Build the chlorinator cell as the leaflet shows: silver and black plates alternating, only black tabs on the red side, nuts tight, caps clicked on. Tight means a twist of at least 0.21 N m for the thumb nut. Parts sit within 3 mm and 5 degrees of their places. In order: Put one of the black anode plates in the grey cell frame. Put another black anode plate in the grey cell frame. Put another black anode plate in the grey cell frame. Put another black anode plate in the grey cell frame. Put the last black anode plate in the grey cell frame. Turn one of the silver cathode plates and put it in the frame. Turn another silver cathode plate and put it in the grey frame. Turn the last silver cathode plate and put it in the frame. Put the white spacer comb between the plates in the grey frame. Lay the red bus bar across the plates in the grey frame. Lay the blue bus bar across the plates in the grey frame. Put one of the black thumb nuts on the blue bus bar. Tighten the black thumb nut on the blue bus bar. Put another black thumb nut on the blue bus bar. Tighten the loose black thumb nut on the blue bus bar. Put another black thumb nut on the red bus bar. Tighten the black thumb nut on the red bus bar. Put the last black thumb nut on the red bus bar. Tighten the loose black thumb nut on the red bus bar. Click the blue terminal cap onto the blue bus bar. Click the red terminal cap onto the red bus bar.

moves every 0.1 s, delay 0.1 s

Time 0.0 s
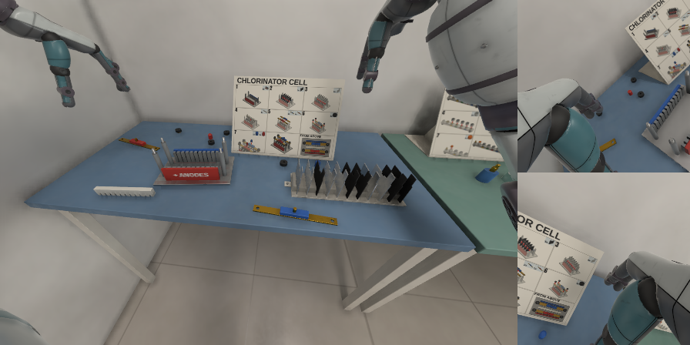C540 R569521373500600500537500593119t521487652i530630654m506630655e612545284 L391529371500600500463500407119t521513652i530370654m506370654e335552279

hold
Ri499500500m500498500
Ri497500500m500476498
Ri494500500m501446482
Ri493500499m502433454
Rm502451448
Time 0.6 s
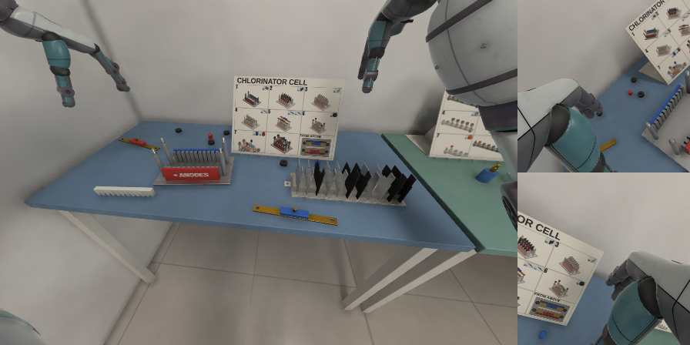C540 R569521373500600500537500593102t521486652i525629653m506589645e612545284 L391529372500600500463500407119t521513652i530370654m506370654e335552279

Rm502479463
hold
Rm501498492
Ri499499500m500499494
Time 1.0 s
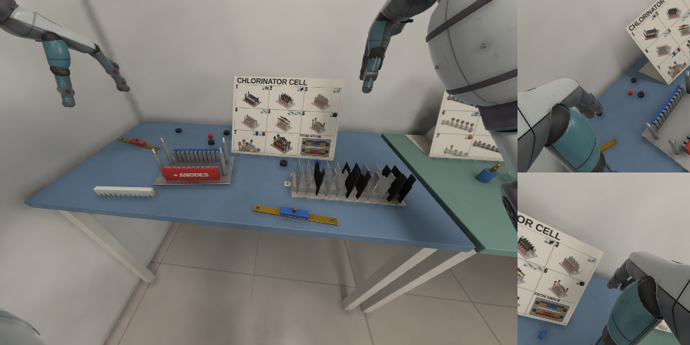C540 R569521373500600500537500593084t521486652i522625654m508555598e612545284 L391529372500600500463500407119t521513652i530370654m506370654e335552279

R502501499500498500500t500503501i499496500
R504502497500495500500t500507501i500493500e510499492
R508504494500490500500t500510501i500493499e520497485
R512504490500486500500t500511501i500493499e527496479
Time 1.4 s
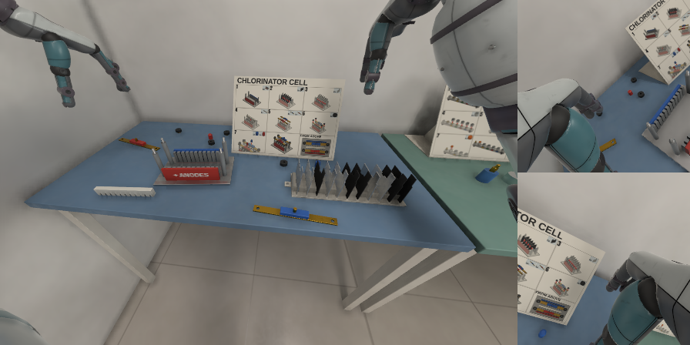C540 R570522372500600500533500595074t522491653i521617656m508554593e613545283 L391529372500600500463500407119t521513652i530370654m506370654e335552279

R515505489500484501500t500510500i500493499e529497475
R514506489500483501500t500510500i500492500e529495473
R513506489500482501500t500511500i500490500e528495473
R513507488500482501500t500511500i500489500e523500476
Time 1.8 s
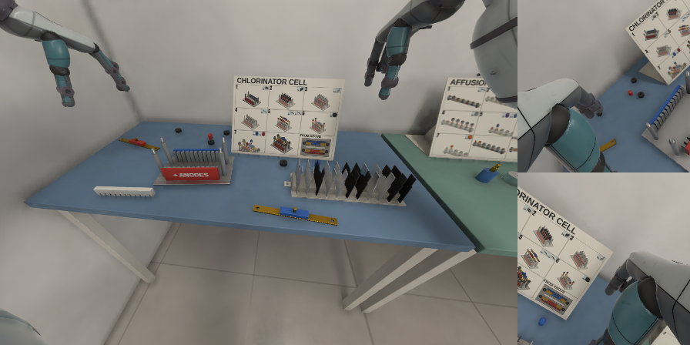C540 R575524368501600500510500599056t522504653i522608655m508554593e624543274 L391529371500600500463500407119t521513652i530370654m506370654e335552279

R514506489500483501500t500511500i500489500
R514506489500483501500t500510500i500489500
R512507490499485501500t500510500i501489500
R508505493500488501500t500509500i501489500
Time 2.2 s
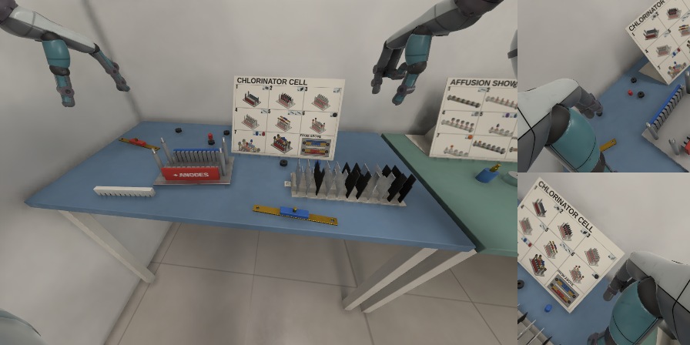C540 R580526363501600500486500599036t522517653i522594655m508554593e632544265 L391529371500600500463500407119t521513652i530370654m506370654e335552279

R505503496500493501500t500510500i501489500
Rt500510500i501489500
Rt500510500i501493500
Rt500511500i501495500
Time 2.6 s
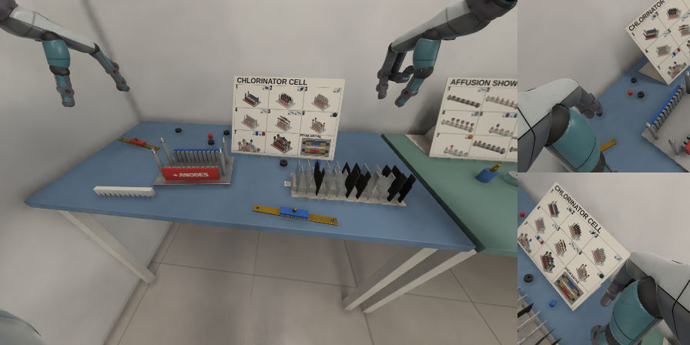C540 R582527361500600500477500597018t521529654i523580655m508554593e634547263 L391529371500600500463500407119t521513652i530370654m506370654e335552279

Rt500504500i500499500
Rt500508497i501489497m500500498
Rt500501500i500498500m500501500
Rt500504500
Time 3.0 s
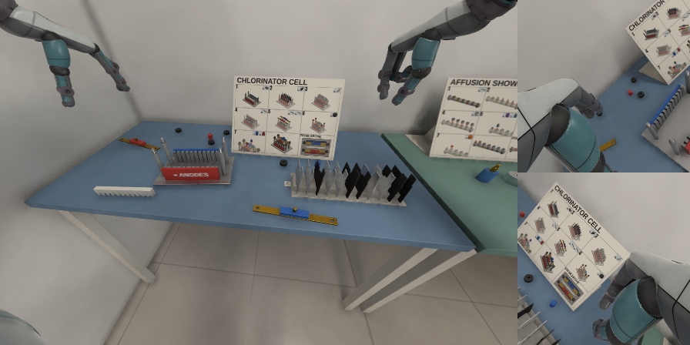C540 R582527361500600500477500597005t522538652i524573654m508554592e634547263 L391529371500600500463500407119t521513652i530370654m506370654e335552279

Rt499501501
Rt500504499i500496499
R502502499500497500500t500499500i500501500
R504503496500494500500t500500501
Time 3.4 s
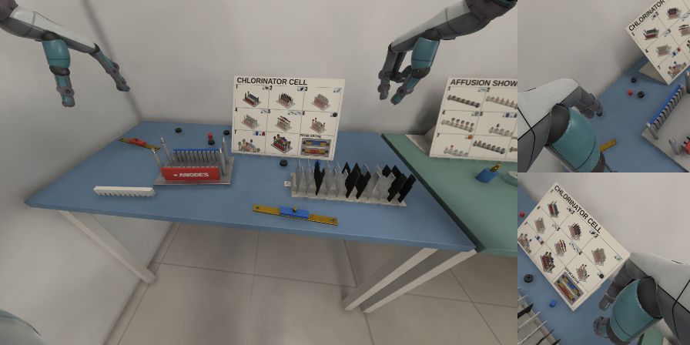C540 R582527361500600500477500597003t521541653i524573654m508555593e634547263 L391529371500600500463500407119t521513652i530370654m506370654e335552279

R508505493500490500500t500500501i500502501
R511507491500486500500
R514509490499483500500
R514508489499483500500
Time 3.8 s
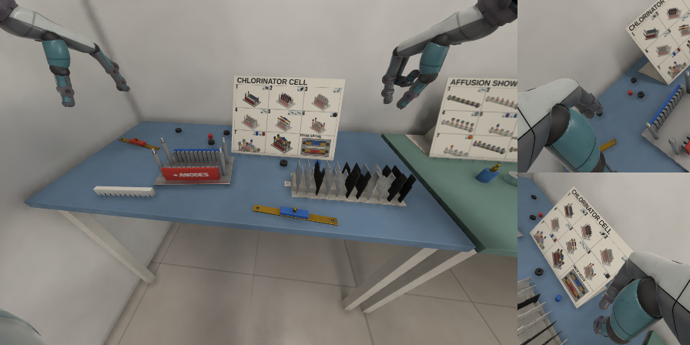C540 R585530359500600500461500592004t521541654i524575655m508555593e635549260 L391529371500600500463500407119t521513652i530370654m506370654e335552279

R513507489499483500500
R512508489499483500500
R512508490500483500500
R513507490500483500500e504502493
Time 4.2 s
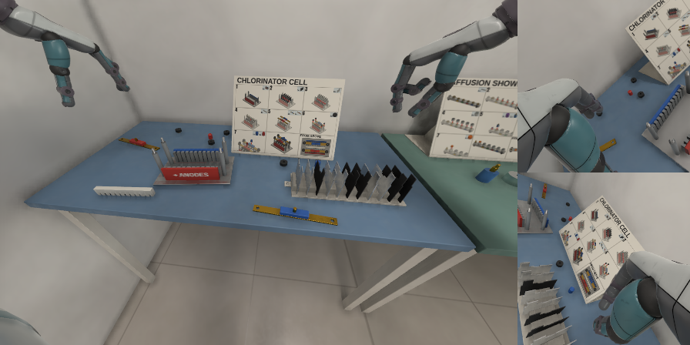C540 R591533354500600500440500580004t521541654i524575655m508555593e637552257 L391529371500600500463500407119t521513652i530370654m506370654e335552279

R511506491499486500500
R508505492499489500500
R504504495499493500500
hold
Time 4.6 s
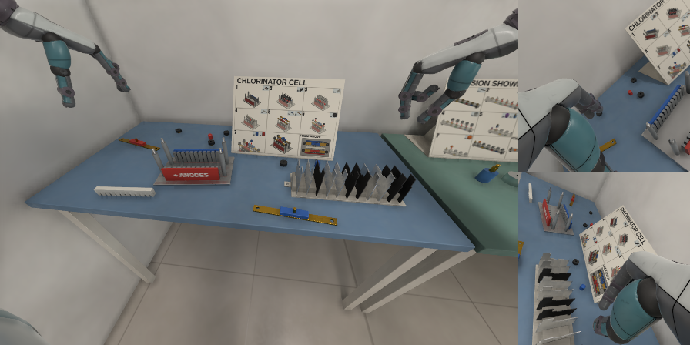C540 R595536350500600500426500567004t521541654i524575655m508555593e638554254 L391529372500600500463500407119t521513652i530370654m506370654e335552279

hold
hold
R502504497500497500500
R505508495500493500500
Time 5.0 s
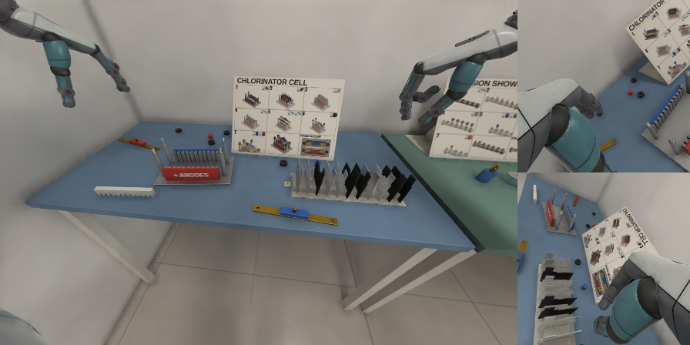C540 R595536350500600500425501566004t521541654i524575655m508555593e638554254 L391529372500600500463500407119t521513652i530370654m506370654e335552279

R508514491500488500500
R510517489500485500500
R511519488500483500500e507503489
R511519488500483500500e510497486
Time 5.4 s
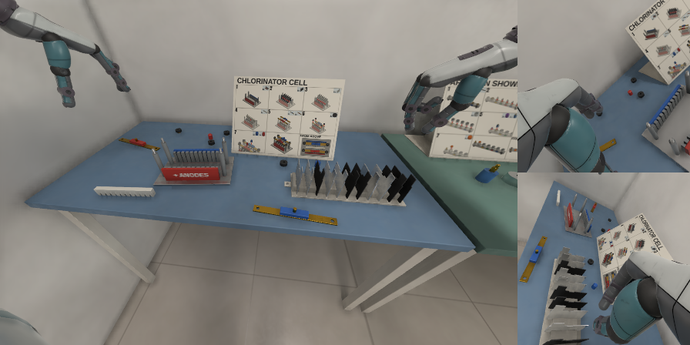C540 R598542346500600500414500552004t521541654i524575655m508555593e639557252 L391529372500600500463500407119t521513652i530370654m506370654e335552279

R511518488500483500500
R511519488499483500500e506498489
R511520488499483500500e508494488
R511518488499484500500e509491487
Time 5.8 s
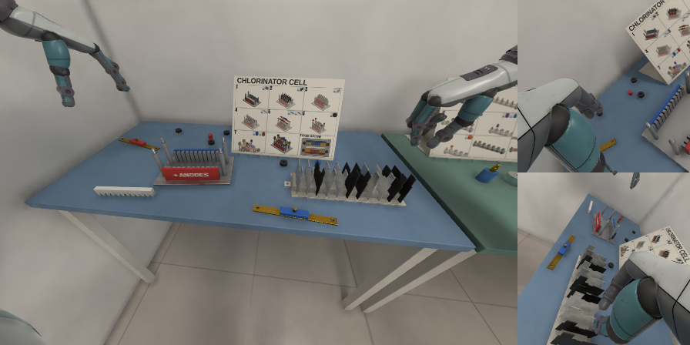C540 R603550341501600501404501529004t521541654i524575655m508555593e642557247 L391529372500600500463500407119t521513652i530370654m506370654e335552279

R509516490500487500500e507494491
R506511493500491500500e504494494
R503506496499495500500
R501501499
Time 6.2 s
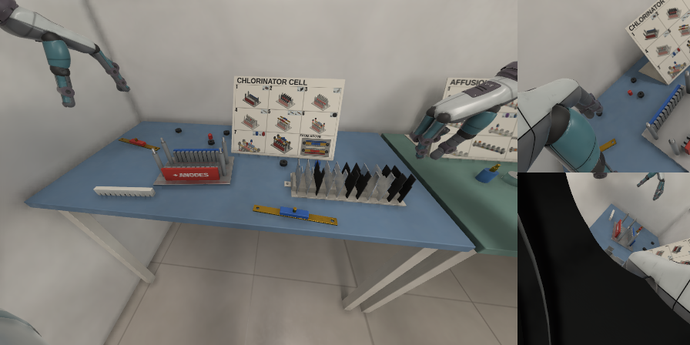C540 R606555338501600501401500513004t521541654i524575655m508555593e645554243 L391529372500600500463500407119t521513652i530370654m506370654e335552279

hold
hold
hold
hold
Re504493497
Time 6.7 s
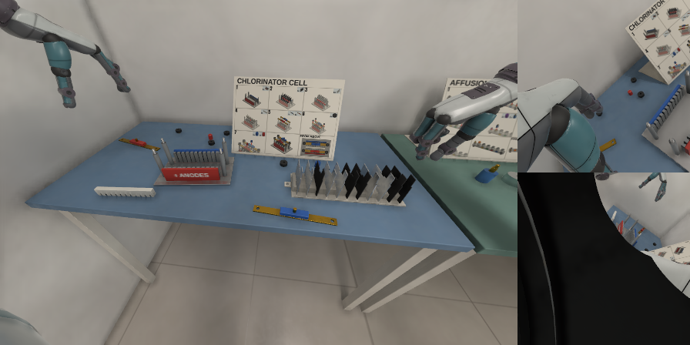C540 R606556337501600500401501512004t521541654i524575655m508555593e645554243 L391529372500600500463500407119t521513652i530370654m506370654e335552279

Re508483492
Re510475488
Re509472487
Re508473488
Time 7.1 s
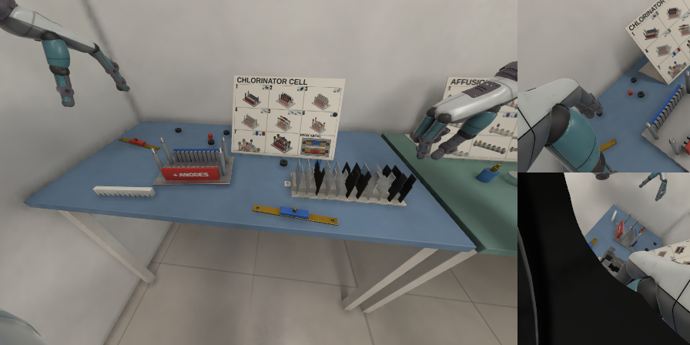C540 R606555337501600500401501512004t521541654i524575655m508555593e648547240 L391529371500600500463500407119t521513652i530370654m506370654e335552279

Re507473489
Re506474490
Re505473490
Re504474491
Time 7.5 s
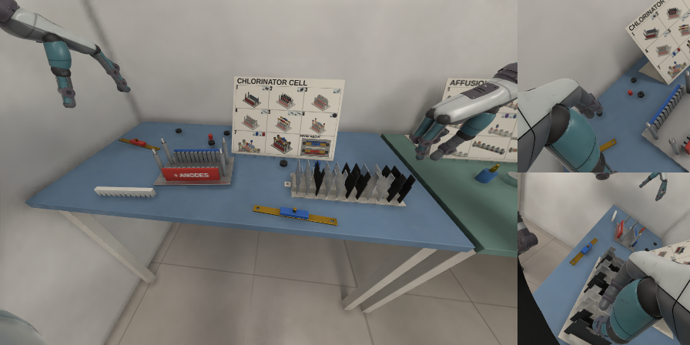C540 R606556338501600500401501512004t521541654i524575655m508555593e650536236 L391529372500600500463500407119t521513652i530370654m506370654e335552279

Re503473492
R500500500e502474492
Re501474493
Re500474494
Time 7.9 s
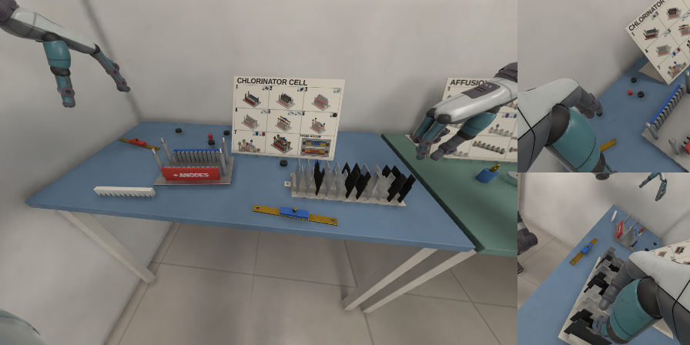C540 R606556337501600500401501512004t521541654i524575655m508555593e652525233 L391529372500600500463500407119t521513652i530370654m506370654e335552279

Re499474494
R500499500e498473495
Re497473495 Le500501501
Re496475496
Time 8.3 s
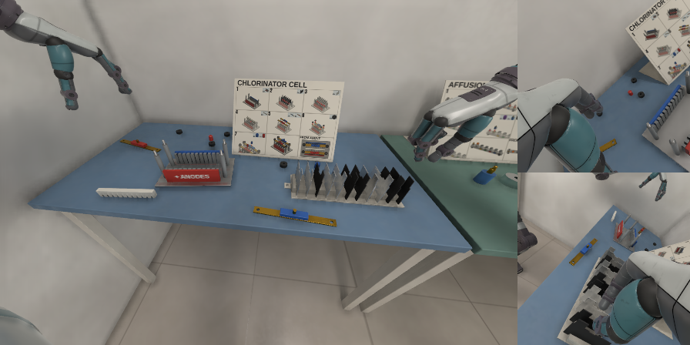C540 R606559338501600500401501512004t521541654i524575655m508555593e651518231 L391532372500600500463500407119t521513652i530370654m506370654e336555279

Re495476497
Re494473497
Re494473498
hold
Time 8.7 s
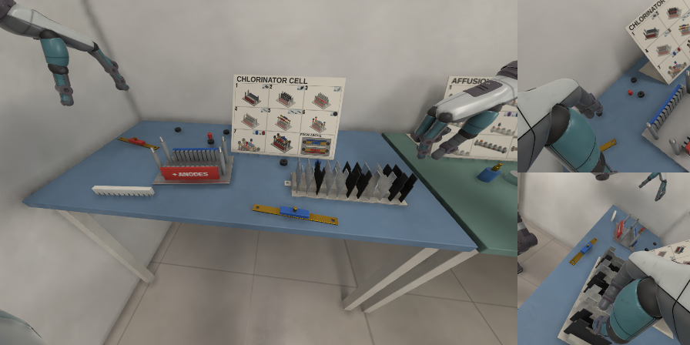C540 R606555337501600500401501512004t521541654i524575655m508555593e649503229 L391528371500600500463500407119t521513652i530370654m506370654e335551279

hold
hold
hold
hold
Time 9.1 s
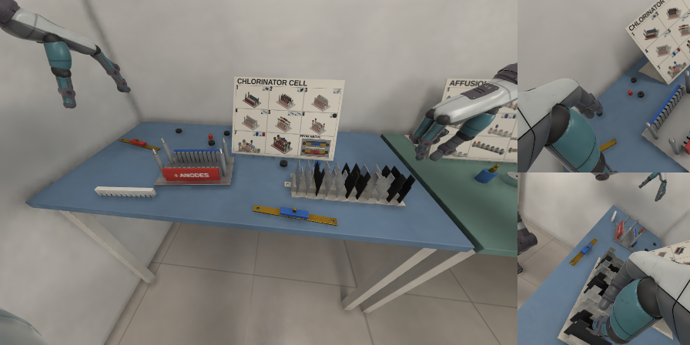C540 R606556337500600500401500512004t521541654i524575655m508555593e648500229 L391529372500600500463500407119t521513652i530370654m506370654e336553279

hold
R500502499
R500505500
R500506500
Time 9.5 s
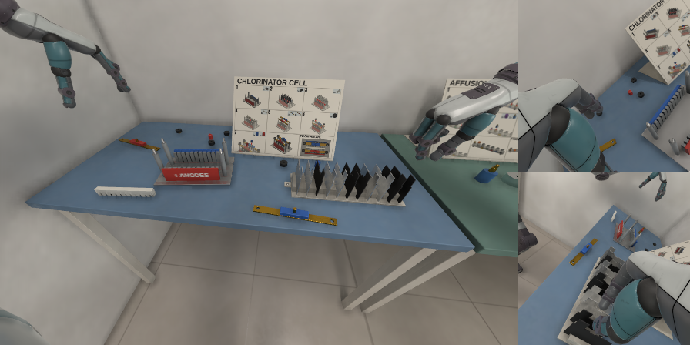C540 R606556337501600500401501512004t521541654i524575655m508555593e649501229 L391529372500600500463500407119t521513652i530370654m506370654e336553279

R499506499e502507499
R499506499
R499506499
R499505500
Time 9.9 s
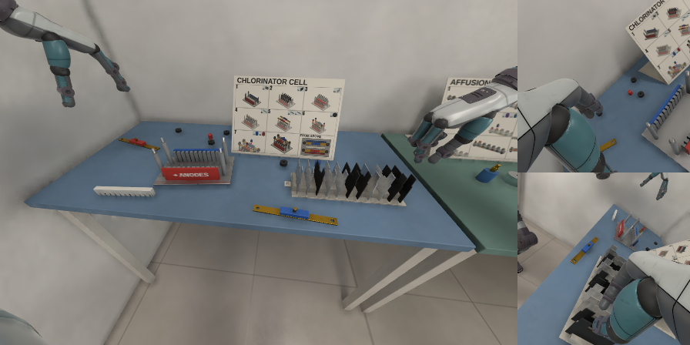C540 R606558337501600500401501512004t521541654i524575655m508555593e649502229 L391529371500600500463500407119t521513652i530370654m506370654e335552279

R499507499
R500507499
R500506499
R500506499
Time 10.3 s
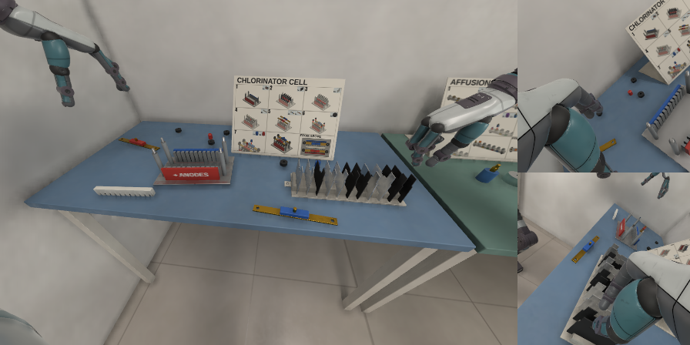C540 R606561337501600500401501512004t521541654i524575655m508555593e650503229 L391529371500600500463500407119t521513652i530370654m506370654e335552279

R499506499
R499506499
R499506500500499500500
R500506500
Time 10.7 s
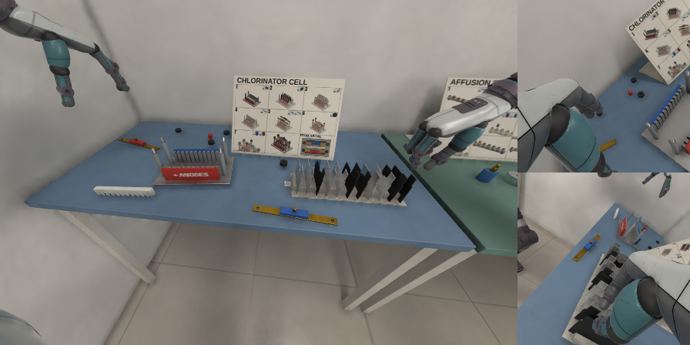C540 R605563336501600500401501512004t521541654i524575655m508555593e650505229 L391529371500600500463500407119t521513652i530370654m506370654e335552279

R500506500
R500506499
R499506499
R499506499
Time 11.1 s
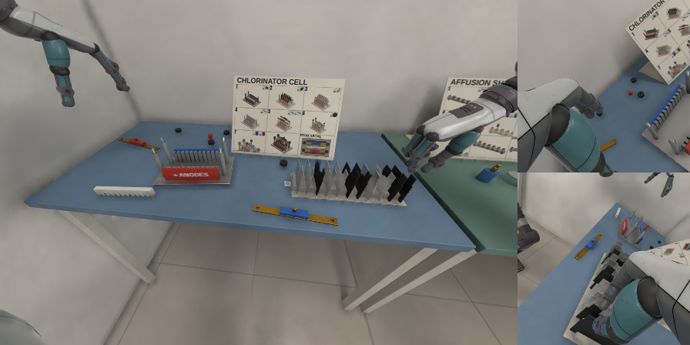C540 R605566336501600500401501511004t521541654i524575655m508555593e650506229 L391529371500600500463500407119t521513652i530370654m506370654e335552279

R499506500
R500506500
R500506500
R500506500
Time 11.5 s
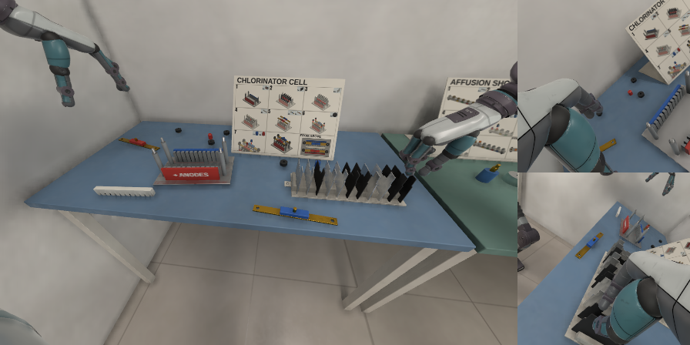C540 R605568336501600500401501511004t521541654i524575655m508555593e650507229 L391529371500600500463500407119t521513652i530370654m506370654e335552279

R500506500
R500506500
R500506500
R500506500
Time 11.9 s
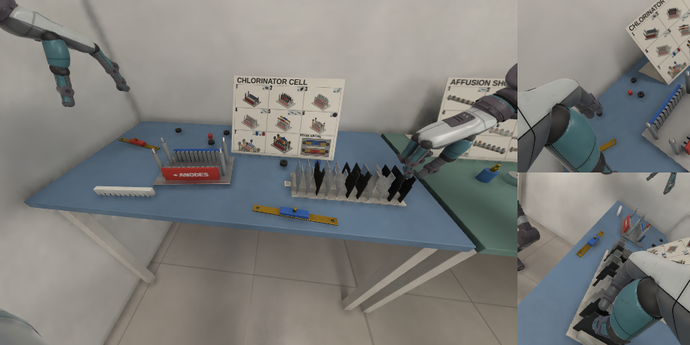C540 R605570336500600500401500511004t521541654i524575655m508555593e651508229 L391529371500600500463500407119t521513652i530370654m506370654e335552279

R500506499
R500506499
hold
hold
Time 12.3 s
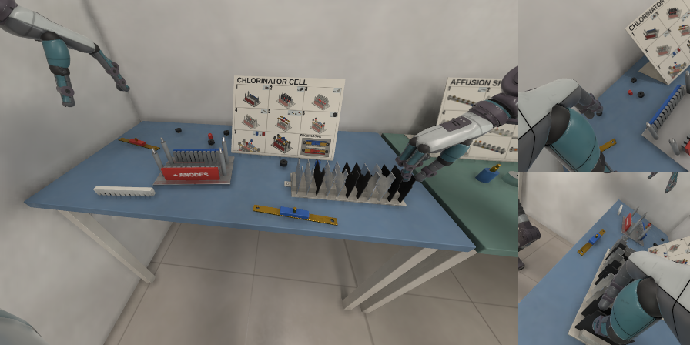C540 R605573336501600500401501511004t521541654i524575655m508555593e651510229 L391529371500600500463500407119t521513652i530370654m506370654e335552279

hold
Rt500504500i500497500
Rt500506500i500495500
Rt500506500i501494500
Rt500506500i501494500
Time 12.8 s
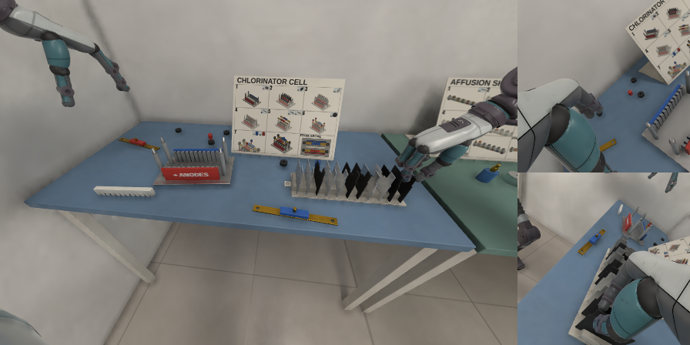C540 R605573336501600500401501511000t522544654i524573655m508555593e651510229 L391529371500600500463500407119t521513652i530370654m506370654e335552279

Rt500506500i501494500
Rt500506498i500494498
Rt502517493i503482492m500499497
Rt503529487i505471486m500499496
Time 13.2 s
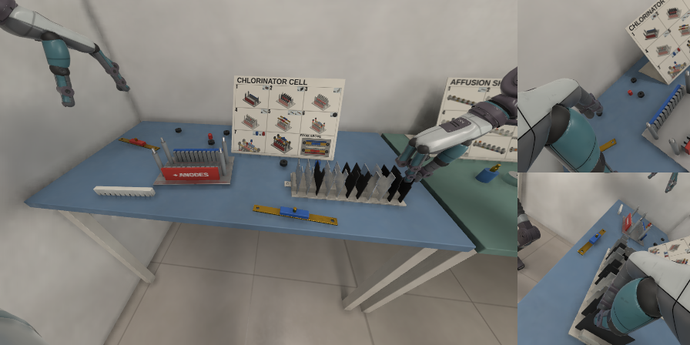C540 R605573336501600500401501511000t522549654i525568656m508555593e651510229 L391529371500600500463500407119t521513652i530370654m506370654e335552279

Rt504532485i506468484
Ri506469484m500500496
Rm500500496
Rm500500496
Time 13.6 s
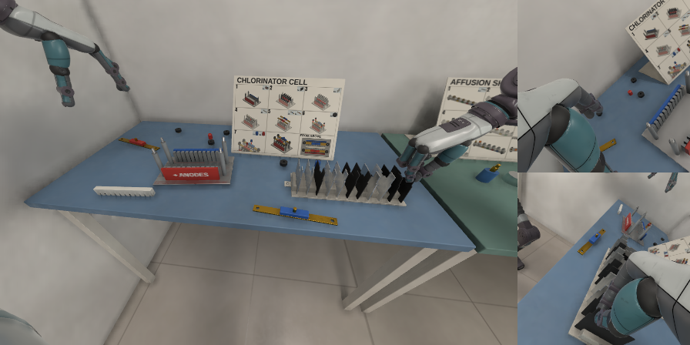C540 R605573336500600500401500511000t522551653i525566655m508554589e651510229 L391529371500600500463500407119t521513652i530370654m506370654e335552279

Rm500500496
R500498500
R500494500m500500496
R500489500e499493499
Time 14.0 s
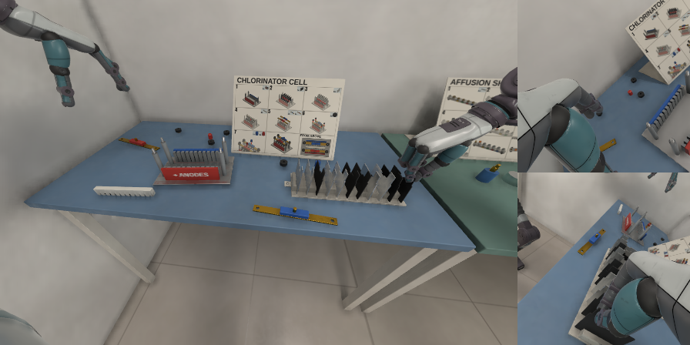C540 R605573336500600500401500511000t522551653i525566655m508554583e651510229 L391529371500600500463500407119t521513652i530370654m506370654e335552279

R500483500m500501497
R500478501
R500477500
R499477500m500501499e498490499
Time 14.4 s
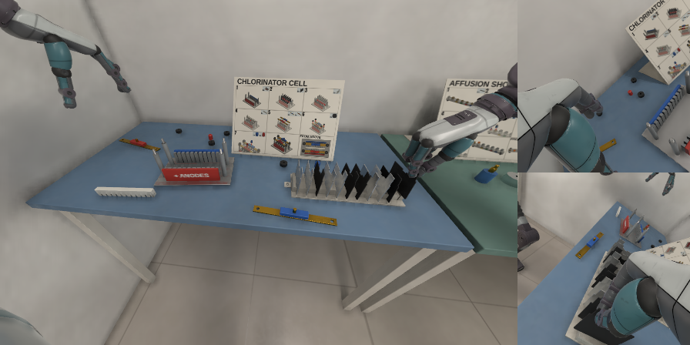C540 R605568336500600500401500511000t521551652i525566654m508555580e651508229 L391530372500600500463500407119t521513652i530370654m506370654e336553280

R499478500
R500478500e499497499
R501477500e500503500
R501478500
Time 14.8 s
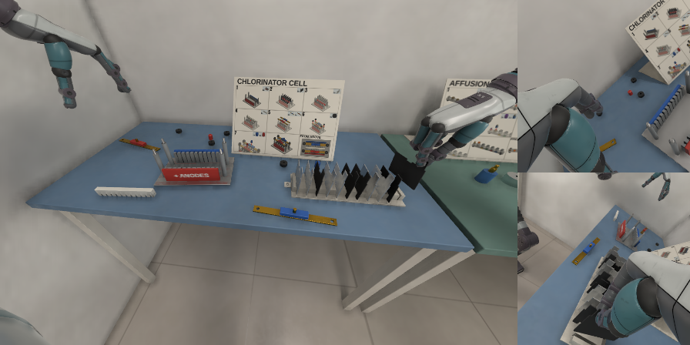C540 R605558336501600500401501511000t520551652i525566654m508556579e650505229 L391529372500600500463500407119t521513652i530370654m506370654e336553279

R500477500
R499479499
R499483499
R500488500
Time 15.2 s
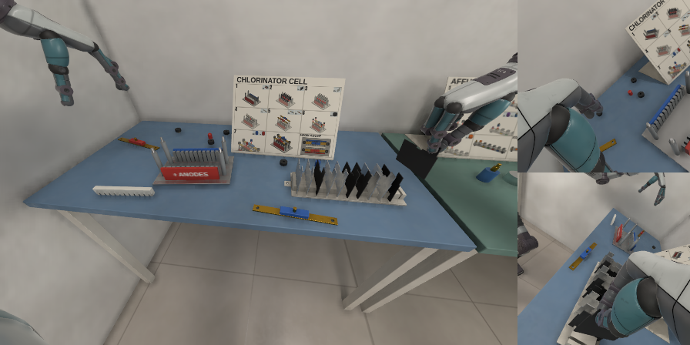C540 R605548336500600500401500511000t520551652i525566654m508556579e650503228 L391528371500600500463500407119t521513652i530370654m506370654e335551279

R500494500
hold
R500500500
hold
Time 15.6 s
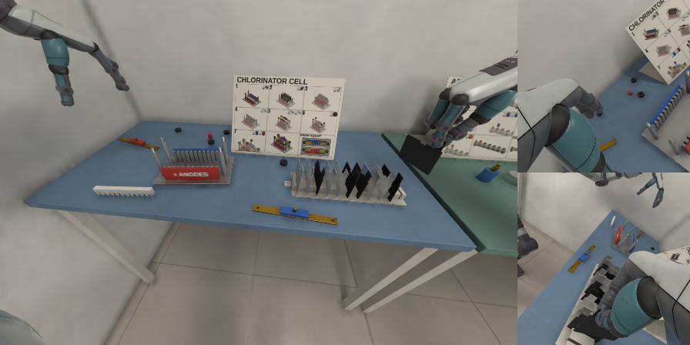C540 R605545335501600500401501511000t520551652i525566654m508556579e649502229 L391528371500600500463500407119t521513652i530370654m506370654e335552279

hold
R490496501500501500500
R480492503
R467488504501502500500t506530486
R459486504e496498510
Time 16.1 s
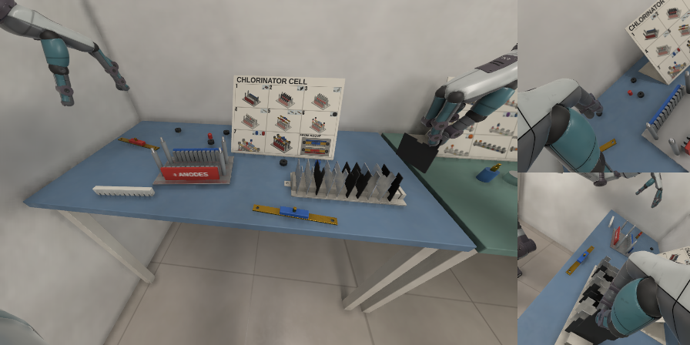C540 R601544336500600500401500512000t520551652i525566654m508556579e648501230 L391528371500600500463500407119t521513652i530370654m506370654e335552279

R455485504501502500500
R455486505500502500500
R456491505500502501500
R455495506500502501500
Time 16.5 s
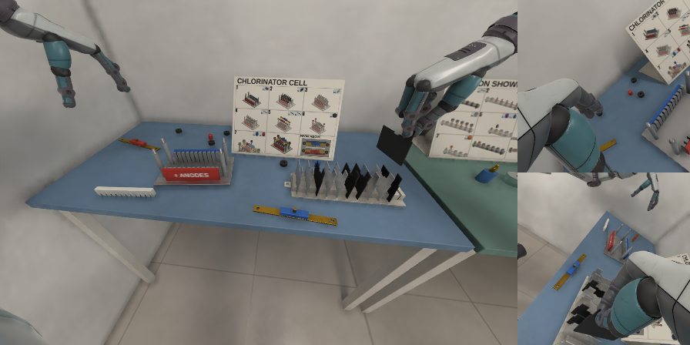C540 R584539338501600500401501515000t521551652i525566654m508556579e646501235 L391529372500600500463500407119t521513652i530370654m506370654e336553279

R454500506e490494516
R453501506
R453500505501501501500e488492518
R452499504501502501500
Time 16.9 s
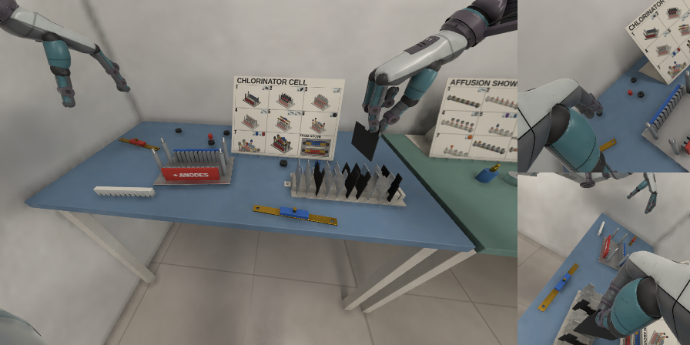C540 R565538341501600500401501517000t521551652i525566654m508556579e642498242 L391529372500600500463500407119t521513652i530370654m506370654e335552279

R452499504e485489518
R453501504500501500500t507530486
R454500505500502500500
R455500504e482490519
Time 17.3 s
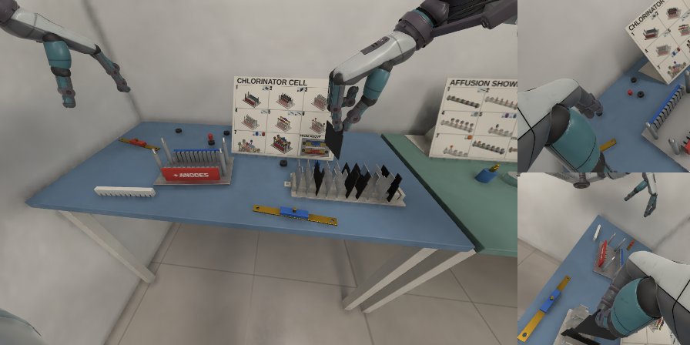C540 R545538343501600500402501519000t521551652i525566654m508556579e635494251 L391529372500600500463500407119t521513652i530370654m506370654e335552279

R455501504501501501500
R455500505501501501500e479489520
R454499506501502501500
R454499506e475487521
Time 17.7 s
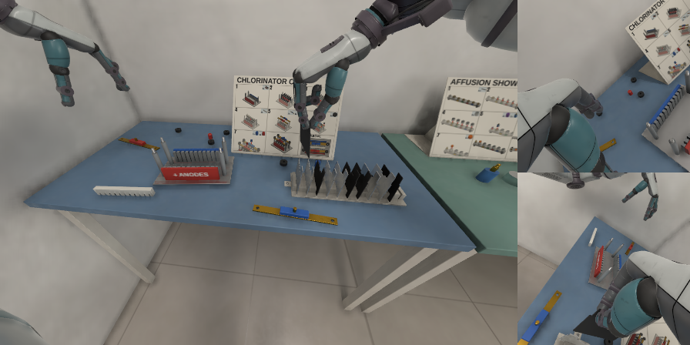C540 R526538344501600500402501521000t521551652i525566654m508556579e627489259 L391528371500600500463500407119t521513652i530370654m506370654e335552279

R453500505
R453499505501501500500e474497524
R453500505501502500500
R453500505500502501500
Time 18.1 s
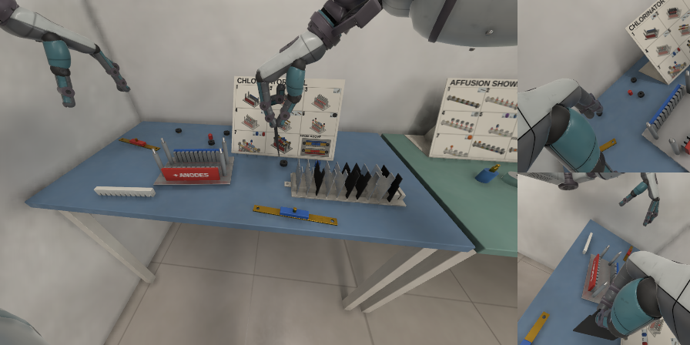C540 R507538347501600500403501522000t521551652i525566654m508556579e616486269 L391529372500600500463500407119t521513652i530370654m506370654e336552279

R453500505
R454500505501501501500
R462500504501501500500e473492515
R472500502501501500500
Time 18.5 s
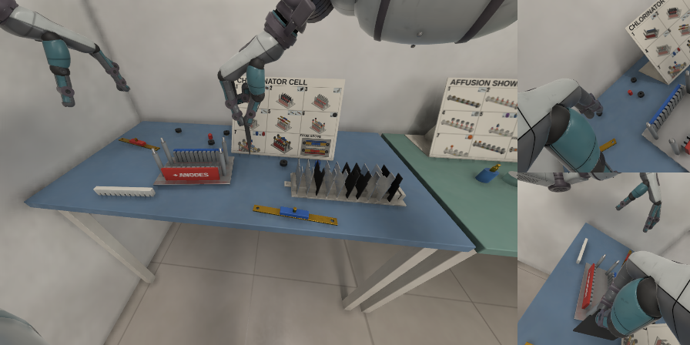C540 R488538349500600500403500524000t521551652i525566654m508556579e604485279 L391529371500600500463500407119t521513652i530370654m506370654e335552279

R486500501
Rt508530486
hold
hold
